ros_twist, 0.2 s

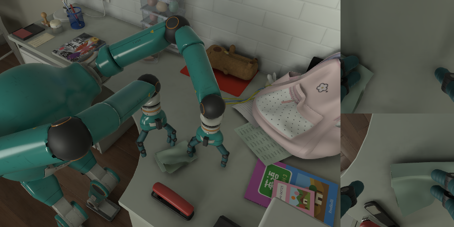R 391 176 63, 21 -14 -97, 41 91 -5, 88, tips 0 -53 146, 12 51 147, -12 52 147. L 541 264 20, 6 -6 -100, 99 12 5, 99, tips 0 59 146, 12 -57 146, -12 -57 147. Camera 754 -259 829, -40 56 -73, 82 57 -1

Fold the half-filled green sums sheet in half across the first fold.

right_twist: {linear: {x: 0.037, y: 0.107, z: 0.009}, angular: {x: -0.26, y: -0.55, z: -0.05}}
right_gripper: {position: 0.077}
right_thumb: {thumb_x: 0.000, thumb_y: -0.007, thumb_z: 0.000}
right_index: {index_x: 0.000, index_y: 0.001, index_z: 0.000}
right_middle: {middle_x: 0.000, middle_y: -0.006, middle_z: 0.000}
left_twist: {linear: {x: 0.000, y: 0.000, z: 0.000}, angular: {x: 0.00, y: 0.00, z: 0.00}}
left_gripper: {position: 0.084}
left_thumb: {thumb_x: 0.000, thumb_y: 0.000, thumb_z: 0.000}
left_index: {index_x: 0.000, index_y: 0.000, index_z: 0.000}
left_middle: {middle_x: 0.000, middle_y: 0.000, middle_z: 0.000}
